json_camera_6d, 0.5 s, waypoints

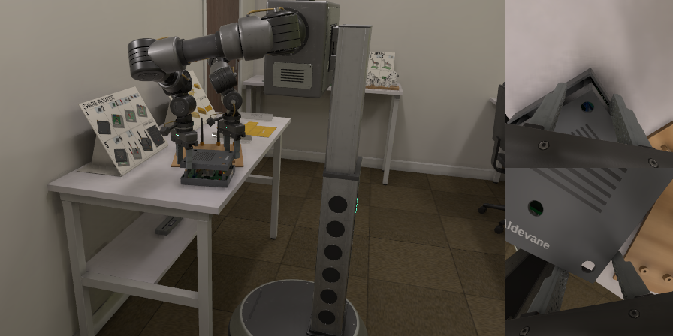R -78 -56 1667, -1 94 35, -60 -28 75, 54. L -242 -17 1547, -4 94 33, -61 -28 74, 54. Base. Camera 596, 2 -94 -34
{"right": {"position": [-0.078, -0.056, 1.667], "rotation": [-0.798, 0.200, -0.569, -0.603, -0.283, 0.746], "gripper": 0.054}, "left": {"position": [-0.242, -0.017, 1.547], "rotation": [-0.795, 0.172, -0.582, -0.606, -0.283, 0.743], "gripper": 0.054}, "base": [0.000, 0.000, 0.000]}

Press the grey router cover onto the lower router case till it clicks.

{"right": {"position": [-0.083, -0.027, 1.673], "rotation": [-0.797, 0.189, -0.574, -0.604, -0.285, 0.745], "gripper": 0.050}, "left": {"position": [-0.239, 0.010, 1.561], "rotation": [-0.798, 0.183, -0.574, -0.602, -0.285, 0.746], "gripper": 0.052}, "base": [0.000, 0.000, 0.000]}
